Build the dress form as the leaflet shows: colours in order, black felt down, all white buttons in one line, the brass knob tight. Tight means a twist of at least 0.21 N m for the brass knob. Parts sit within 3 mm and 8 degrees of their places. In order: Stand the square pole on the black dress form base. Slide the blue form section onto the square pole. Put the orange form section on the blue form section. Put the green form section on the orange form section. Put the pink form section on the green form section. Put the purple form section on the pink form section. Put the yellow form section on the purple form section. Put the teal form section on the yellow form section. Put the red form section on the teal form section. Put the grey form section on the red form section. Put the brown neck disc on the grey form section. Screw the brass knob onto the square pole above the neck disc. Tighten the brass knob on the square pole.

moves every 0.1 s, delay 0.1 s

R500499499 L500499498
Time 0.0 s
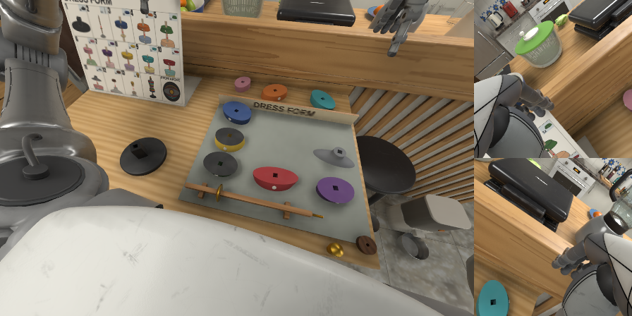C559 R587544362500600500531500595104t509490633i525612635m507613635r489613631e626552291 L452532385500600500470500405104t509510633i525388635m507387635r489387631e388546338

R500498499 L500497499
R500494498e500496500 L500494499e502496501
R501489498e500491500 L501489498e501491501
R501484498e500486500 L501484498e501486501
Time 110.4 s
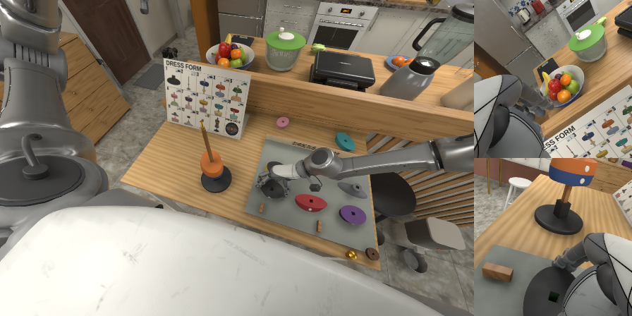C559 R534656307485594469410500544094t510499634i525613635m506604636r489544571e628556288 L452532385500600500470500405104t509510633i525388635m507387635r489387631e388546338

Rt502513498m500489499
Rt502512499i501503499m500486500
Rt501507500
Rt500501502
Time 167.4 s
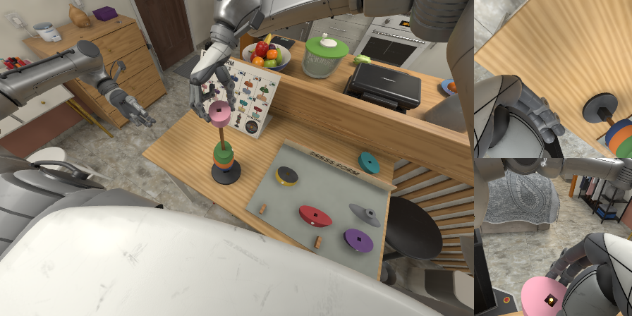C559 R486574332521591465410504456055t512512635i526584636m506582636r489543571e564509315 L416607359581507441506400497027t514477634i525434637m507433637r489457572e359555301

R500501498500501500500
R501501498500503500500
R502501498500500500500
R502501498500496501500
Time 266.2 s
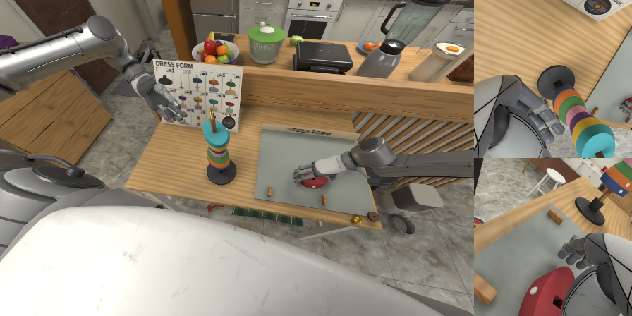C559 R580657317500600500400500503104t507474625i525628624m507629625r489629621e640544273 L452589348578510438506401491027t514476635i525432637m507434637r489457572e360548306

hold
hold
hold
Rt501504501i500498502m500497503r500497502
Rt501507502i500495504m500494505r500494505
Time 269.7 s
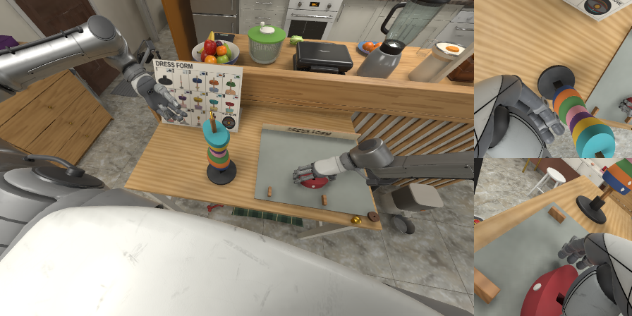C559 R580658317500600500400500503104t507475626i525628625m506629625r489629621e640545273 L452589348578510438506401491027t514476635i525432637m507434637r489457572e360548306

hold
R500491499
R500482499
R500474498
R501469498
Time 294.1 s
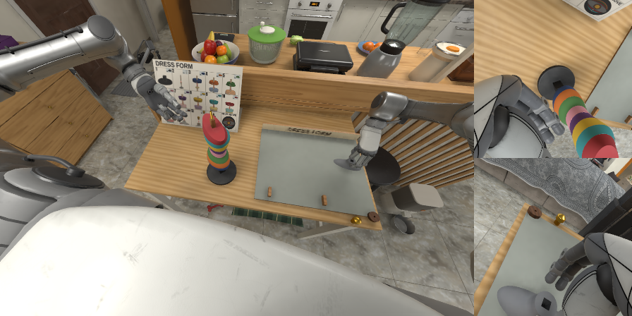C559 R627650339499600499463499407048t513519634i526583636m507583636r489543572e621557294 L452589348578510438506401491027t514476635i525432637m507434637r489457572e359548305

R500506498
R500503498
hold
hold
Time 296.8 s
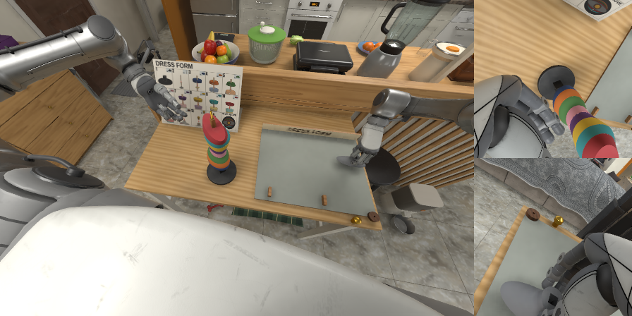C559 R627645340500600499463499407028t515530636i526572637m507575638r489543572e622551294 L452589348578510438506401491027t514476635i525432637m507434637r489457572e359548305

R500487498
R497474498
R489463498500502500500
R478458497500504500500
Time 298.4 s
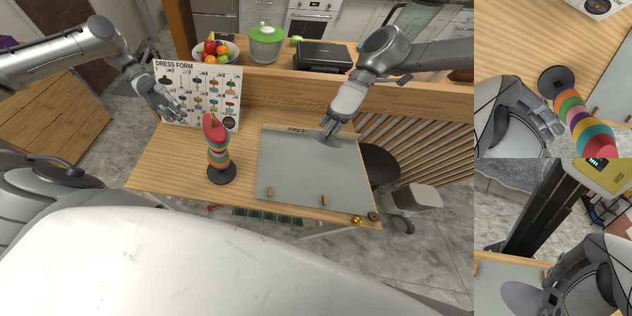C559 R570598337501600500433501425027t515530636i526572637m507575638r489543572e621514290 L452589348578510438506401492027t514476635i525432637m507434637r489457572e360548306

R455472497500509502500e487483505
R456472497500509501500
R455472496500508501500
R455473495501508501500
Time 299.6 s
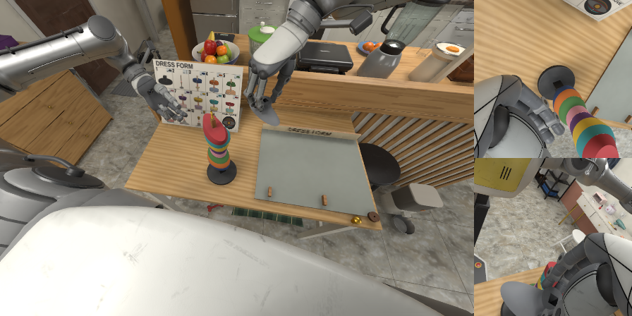C559 R512564333500600501411500454027t515530636i526572637m507575638r489543572e597490295 L453589348578510438506401491027t514476635i525432637m507434637r489457572e360548306

R451488498501504501500
R451496498
R457500497
R466502497
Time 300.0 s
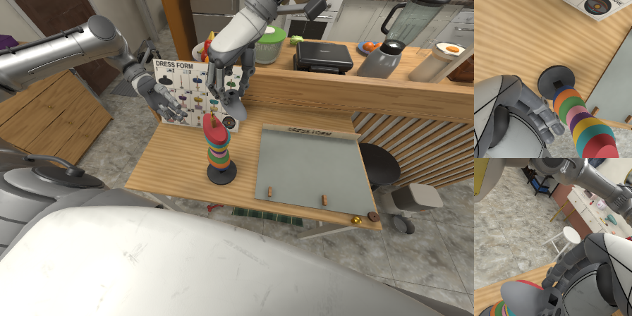C559 R492561332500600501410501457027t515530636i526572637m507575638r489543572e582487300 L453589348578510438506401492027t514476635i525432637m507434637r489457572e360548306

R476502498
R484501498
R491500498
R495500498
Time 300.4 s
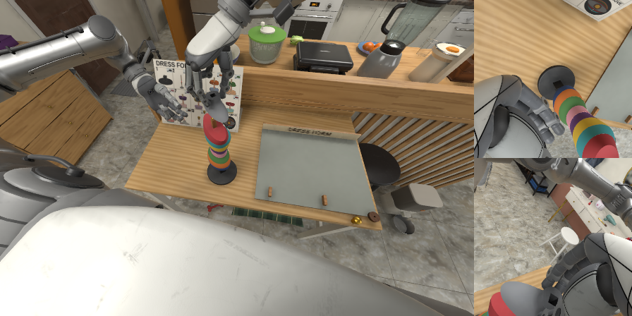C559 R484562332499600502410500457027t515530636i526572637m507575638r489543572e576488302 L453589348578510438506401491027t514476635i525432637m507434637r489457572e360548306

hold
R500499498
hold
hold
hold
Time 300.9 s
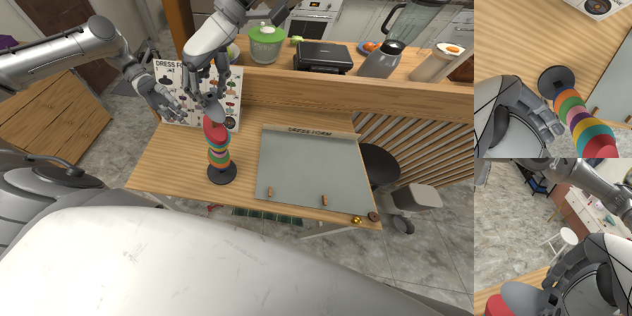C559 R483562332499600502410500457027t515530636i526572637m507575638r489543572e576488302 L453589348578510438506401491027t514476635i525432637m507434637r489457572e360548306

hold
hold
R502499498
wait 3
R499499497500500501500
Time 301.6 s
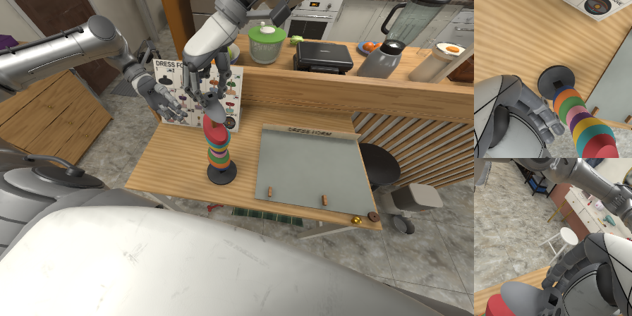C559 R483562332499600502410500457027t515530636i526572637m507575638r489543572e576488302 L453589348578510438506401491027t514476635i525432637m507434637r489457572e360548306

R498499496500500502500
R499500496
R500502497
R501503498
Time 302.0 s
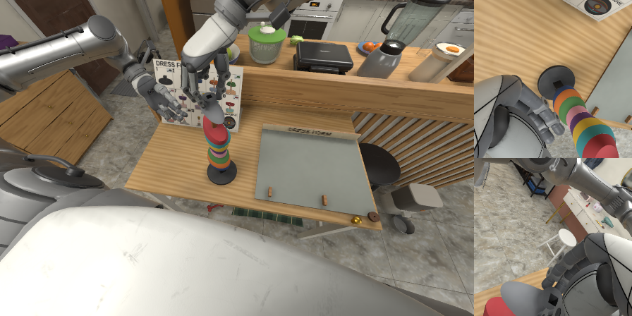C559 R482563331497600502410498457027t515530636i526572637m507575638r489543572e577489303 L453589348578510438506401491027t514476635i525432637m507434637r489457572e360548306

R501504499
R501506499
R500508498
R500509498
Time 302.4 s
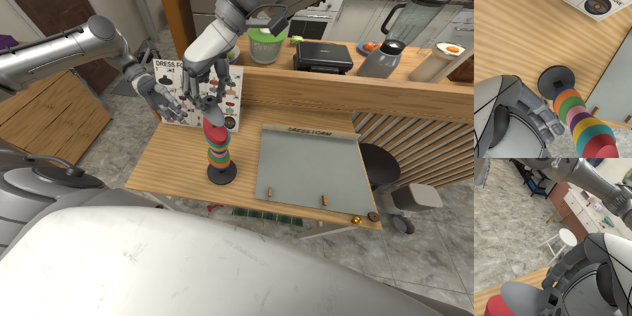C559 R482565331497600502410498457027t515530636i526572637m507575638r489543572e577490304 L453589348578510438506401491027t514476635i525432637m507434637r489457572e360548306

R501509498
R501508498
R501507498
R501504498
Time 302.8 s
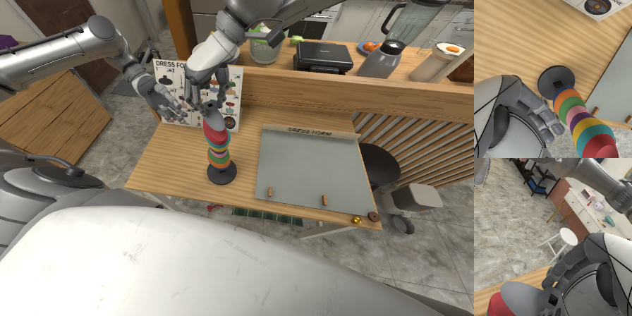C559 R482569331497600502410498457027t515530636i526572637m507575638r489543572e577492305 L453589348578510438506401491027t514476635i525432637m507434637r489457572e360548306

R501502498
hold
hold
R501499499
hold
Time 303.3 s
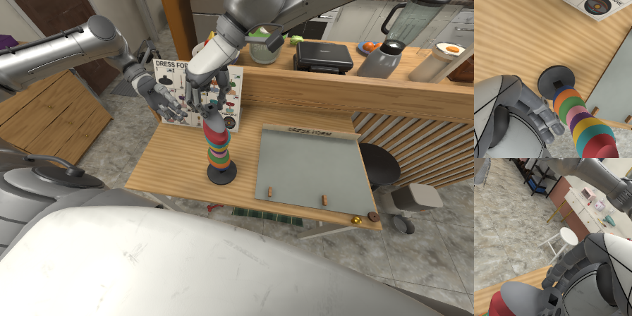C559 R482570331497600502410498457027t515530636i526572637m507575638r489543572e577493305 L453589348578510438506401491027t514476635i525432637m507434637r489457572e360548306

hold
R501499498
R501500497500500501500
R501500498501499501500
R501501498
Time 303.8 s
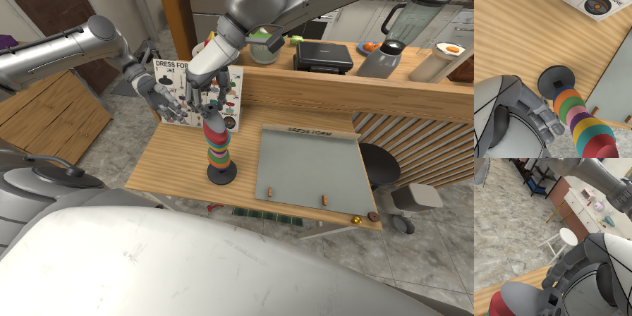C559 R483570331497600502410498457027t515530636i526572637m507575638r489543572e577493305 L453589348578510438506401491027t514476635i525432637m507434637r489457572e360548306

R501501498500501500500
R501501498500504500500
R501500499500500500500
R501501498500496500500
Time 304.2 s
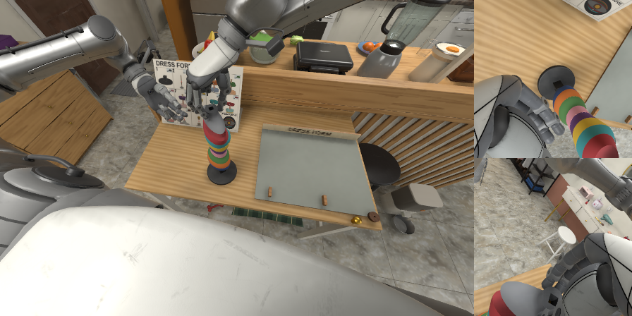C559 R483571331497600502409498458027t515530636i526572637m507575638r489543572e577493305 L453589348578510438506401491027t514476635i525432637m507434637r489457572e360548306

R501502498500499500500
R501502499500503500500
R501501499
R500501498500499500500
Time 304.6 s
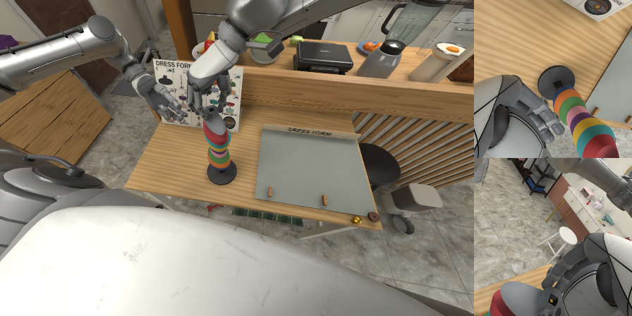C559 R483572331497600502409498459027t515530636i526572637m507575638r489543572e577494306 L453589348578510438506401492027t514476635i525432637m507434637r489457572e360548306

R500502498
R501502498
hold
R501500498
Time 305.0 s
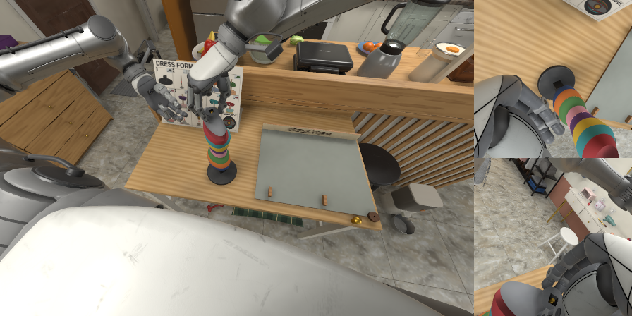C559 R483573331497600502410498457027t515530636i526572637m507575638r489543572e577495306 L453589348578510438506401492027t514476635i525432637m507434637r489457572e360548306

hold
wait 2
R501503499
R501507499
R500510498
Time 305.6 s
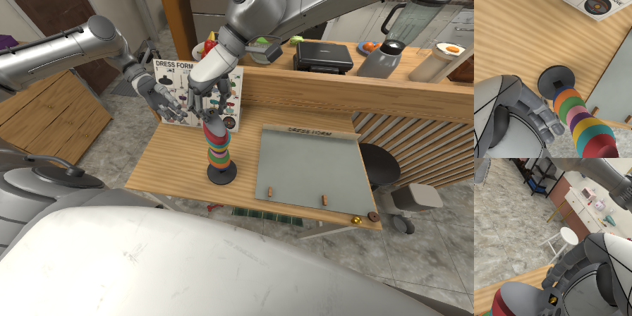C559 R483575331497600502410498457027t515530636i526572637m507575638r489543572e577496307 L453589348578510438506401491027t514476635i525432637m507434637r489457572e360548306

R500511498
R501508498
R502505498
hold
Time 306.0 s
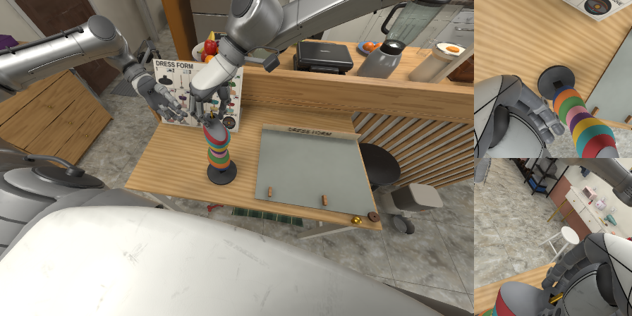C559 R483579331497600502410498457027t515530636i526572637m507575638r489543572e577498308 L453589348578510438506401492027t514476635i525432637m507434637r489457572e360548306

hold
hold
Rt499492499i500508500m500508500
Rt497482499i500509500m500509500
Rt497480499i499509500m500509500
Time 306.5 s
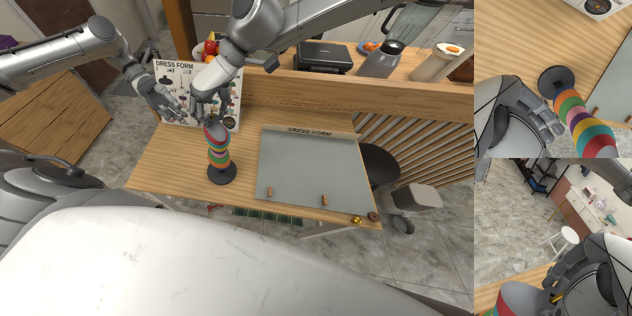C559 R483579331497600502410498457039t514524635i526578637m507581638r489543572e577498308 L453589348578510438506401492027t514476635i525432637m507434637r489457572e360548306

Rt497481498i499509500m500506500
Rt499496499i499504499m500501498
Rt501504500
Rt501508500
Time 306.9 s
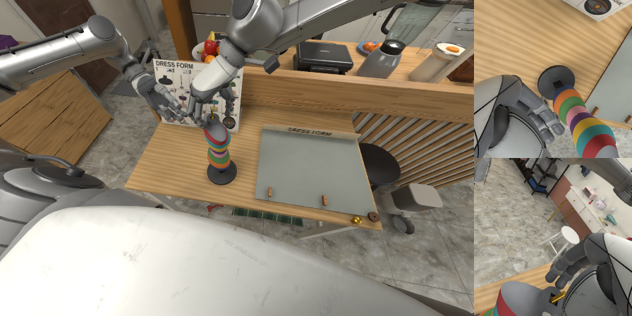C559 R483579331497600502410498457057t512511634i525584636m507585636r489543572e577498308 L453589348578510438506401491027t514476635i525432637m507434637r489457572e360548306

hold
hold
hold
R501490499t500501500
R501481499
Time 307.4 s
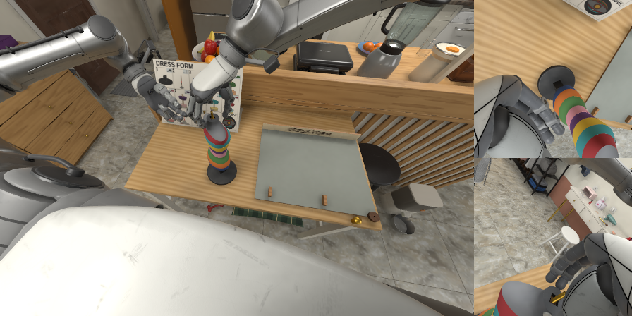C559 R483579331497600502410498457052t513516634i525584636m507584636r489543572e577497307 L453589348578510438506401492027t514476635i525432637m507434637r489457572e360548306

R500477499m499500499
R500478498
R501482498
R501487499
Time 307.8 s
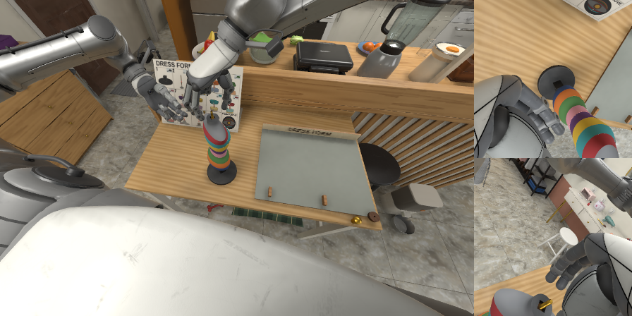C559 R483570331497600502410498457051t513517634i525584636m506584635r489543572e577493305 L453589348578510438506401491027t514476635i525432637m507434637r489457572e360548306

R501492499
R501495499
hold
hold
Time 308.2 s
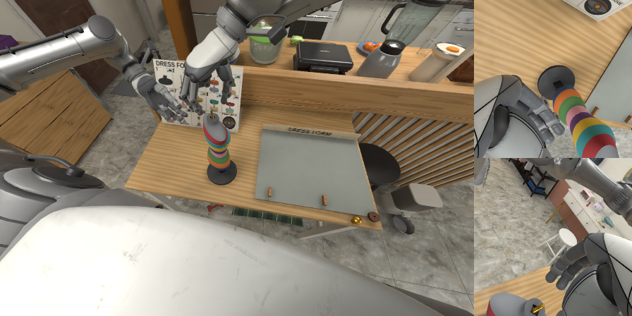C559 R483567331497600502410498457051t513517634i525584636m506584635r489543572e577492304 L453589348578510438506401492027t514476635i525432637m507434637r489457572e360548306

hold
Ri499501500m500499500
Rt499494501i498508501m500490497
Rt497487501i495514501m499470477
Rt496477500i495522500m500465456
Rt497483500i494520498m501477457
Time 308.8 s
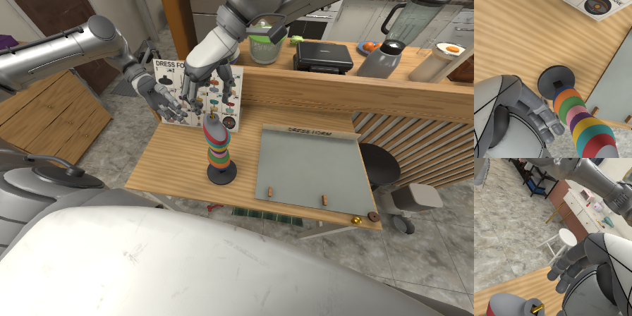C559 R483567331497600502410498457055t511508635i522596637m505562621r489543572e577492304 L453589348578510438506401491027t514476635i525432637m507434637r489457572e360548306

Rt498489498m501493470
Rt499494498i497504498m501498490
Rm500500494
hold
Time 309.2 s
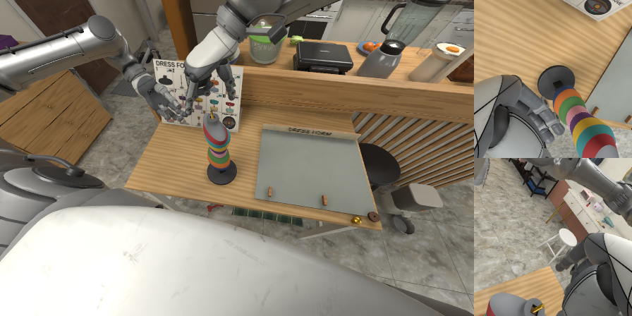C559 R483567331497600502410498457072t509492633i517612634m507547583r489543572e577492304 L453589348578510438506401491027t514476635i525432637m507434637r489457572e360548306

R501499498t500502501i500497501
R509500495500498500500t501507501i500491501e504500499
R521501492500494500500t502511501i500488501e513501497
R535501487500490500500t502512500i500488500
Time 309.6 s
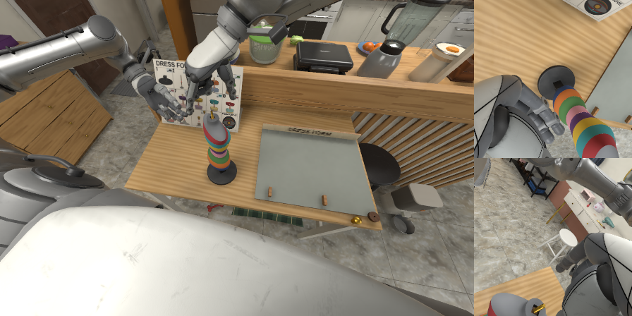C559 R485567330497600502411498455065t509495634i516605635m506547580r489543572e580491303 L453589348578510438506401492027t514476635i525432637m507434637r489457572e361548306

R546501482500487499500t502510500i500490498
R551502481500485499500t502509497i500490494
R551503482500484499500t502509493i500490491
R551504482499484498500t503510491i500495495
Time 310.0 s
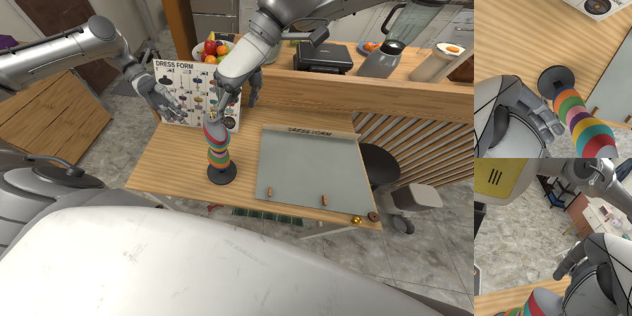C559 R504568324497600502421499439044t512509633i516590631m506547580r489543572e595493298 L453589348578510438506401491027t514476635i525432637m507434637r489457572e360548306

R553504480499484498500t501505494i500495495
R554503480499484498500t501504495i500496496e528503483
R554503479499484498500t501503497i500497497e526501482
R553502480499484498500t500504501i500497500r500500499
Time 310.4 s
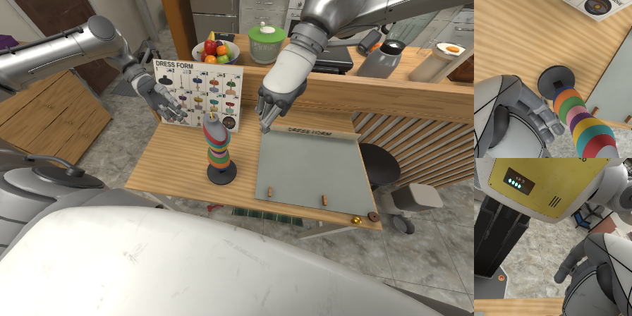C559 R527570316498600501438499422032t514517624i517583624m506547580r489543572e609494290 L453589348578510438506401492027t514476635i525432637m507434637r489457572e360548306

R553502483499484498500t500498502i500501500
R552504484499485497500t500500499i500501500
R551506483499485497500t500504500i501496499m500500499
R548514483499485498500t500499500i500500499m501500500e518507484
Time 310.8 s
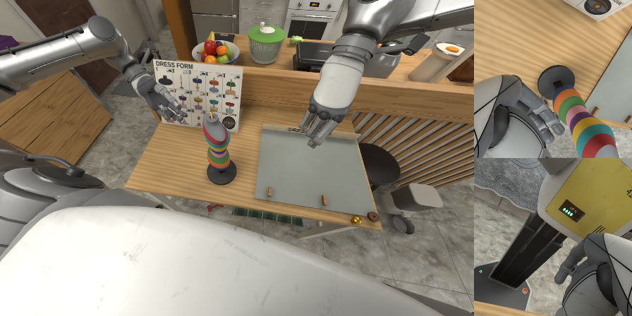C559 R549572309499600501457500410031t514518624i517583624m506547580r489543571e620497280 L453589348578510438506401491027t514476635i525432637m507434637r489457572e360548306

R544523484499486498500t500500499i500501500
R541530484499487498500t500499498
R540534485500488499500
R540536486500489499500t500500499
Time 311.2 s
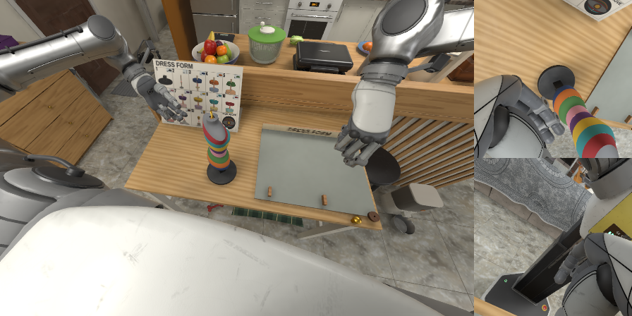C559 R568582303500600500476500403030t514519623i517583624m507547580r489543571e629503274 L452589348578510438506401491027t514476635i525432637m507434637r489457572e360548306

R541536486500489499500e514516491
R541535485500488499500e512514491
R541535484500488499500
R540536484500489499500
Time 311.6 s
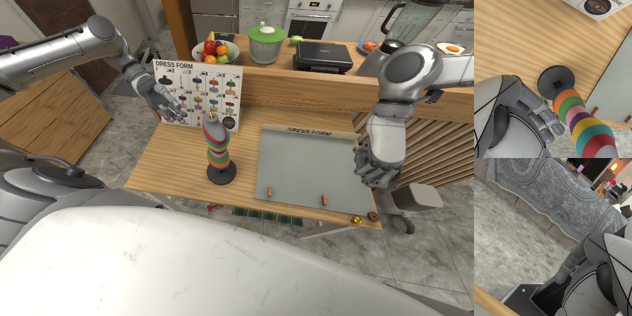C559 R585598297500600500493500400030t514519622i517583624m507547580r489543571e635509269 L452589348578510438506401491027t514476635i525432637m507434637r489457572e360548306

R540536484500489499500
R540536486500489499500
R539536486500489499500e508514493
R539536486500488499500
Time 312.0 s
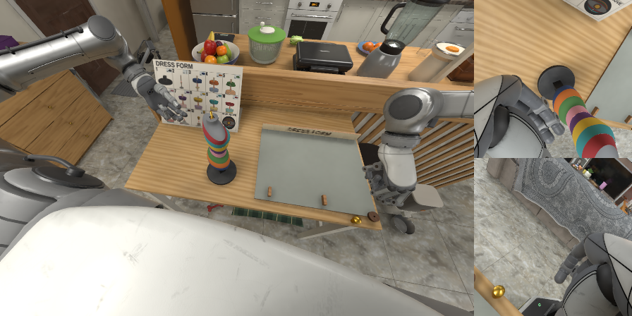C559 R602614291500600500509500400030t514519622i517583624m507547580r489543571e640517264 L452589348578510438506401491027t514476635i525432637m507434637r489457572e360548306

R539536486500488499500
R539536486501489499500
R538537485501489499500
R533532487500490499500e508521491
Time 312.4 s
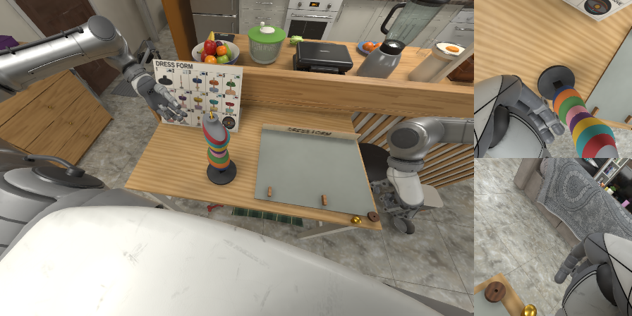C559 R618630285500600500526500403030t514519622i517583624m507547580r489543571e644524259 L452589348578510438506401491027t514476635i525432637m507434637r489457572e360548306

R527526489500492499500
R521519492501494499500
R516512495501495499500
R509507496
